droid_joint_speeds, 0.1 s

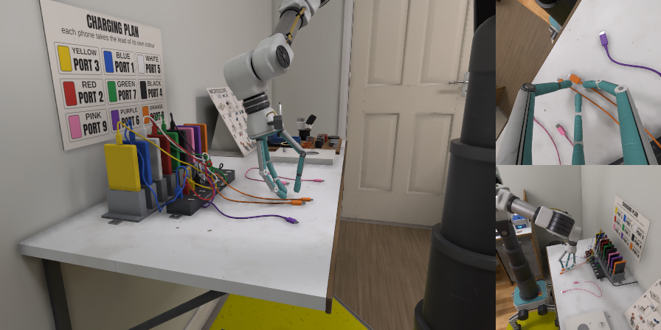R joints 73 37 -122 109 80 -63 65, 352 -165 31, -32 -6 -94, 93 14 -33, 25, tips 0 -22 199, 15 9 200, -15 9 199. Torso joints 514. Base. Camera 214 562 286, 30 -92 -25, -95 -30 -2

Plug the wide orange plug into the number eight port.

[-0.01, -0.01, 0.00, 0.00, 0.00, 0.00, 0.01, 0.86, 0.000, 0.000, 0.000, 0.000, 0.000, 0.000, 0.000, 0.000, 0.000, 0.000, 0.000, 0.000, 0.00]
